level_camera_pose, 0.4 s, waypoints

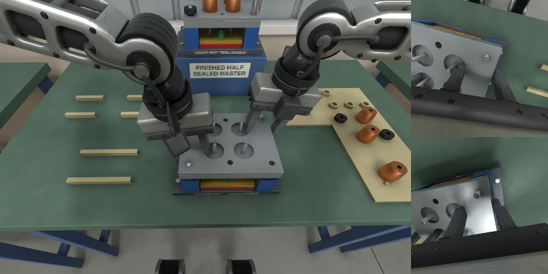R 122 316 270, -17 99 0, 99 17 1, 49. L -29 315 212, 17 99 0, -99 17 -1, 49. Base. Head 0 52. Camera 420, 0 79 62, 100 0 0
R530579317483599500599517501049 L493579303517599500401517499049 B500500500 E500500

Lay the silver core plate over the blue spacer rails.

R530581317483598500598517501039 L493580303519598501402519499039
